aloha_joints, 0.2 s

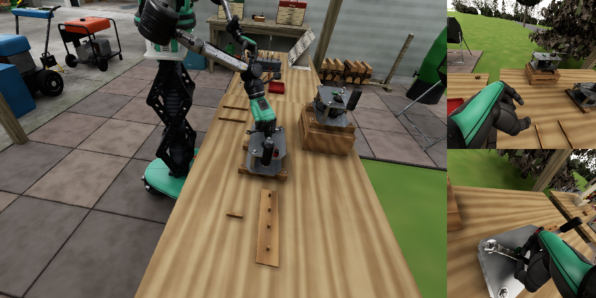R joints 34 87 -61 101 44 -58 103, 407 -528 973, 8 12 -99, 40 -91 -8, 2, tips 18 34 106, 18 57 108, 6 45 63, -10 43 56, -22 42 51. L joints 89 49 -115 127 19 -32 128, 390 -29 1087, -7 -69 -72, -99 11 0, 17, tips 15 -25 124, 15 -69 125, 7 -43 75, -10 -40 66, -21 -40 59. Torso joints 425. Base. Camera 207 -1237 1447, 5 78 -62, 100 -2 5
[1.558, 0.858, -2.000, 2.208, 0.333, -0.554, 2.227, 0.17, 0.015, -0.025, 0.124, 0.015, -0.069, 0.125, 0.007, -0.043, 0.075, -0.010, -0.040, 0.066, -0.021, -0.040, 0.059, 0.591, 1.511, -1.066, 1.757, 0.770, -1.013, 1.790, 0.02, 0.018, 0.034, 0.106, 0.018, 0.057, 0.108, 0.006, 0.045, 0.063, -0.010, 0.043, 0.056, -0.022, 0.042, 0.051, 0.425, 0.000, 0.000, 0.000]

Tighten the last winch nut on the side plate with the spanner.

[1.558, 0.859, -2.000, 2.208, 0.333, -0.553, 2.226, 0.17, 0.015, -0.025, 0.124, 0.015, -0.069, 0.125, 0.007, -0.043, 0.075, -0.010, -0.040, 0.066, -0.021, -0.040, 0.059, 0.593, 1.501, -1.064, 1.755, 0.766, -1.021, 1.790, 0.01, 0.018, 0.039, 0.103, 0.019, 0.052, 0.106, 0.006, 0.045, 0.063, -0.010, 0.043, 0.055, -0.022, 0.042, 0.051, 0.425, 0.000, 0.000, 0.000]
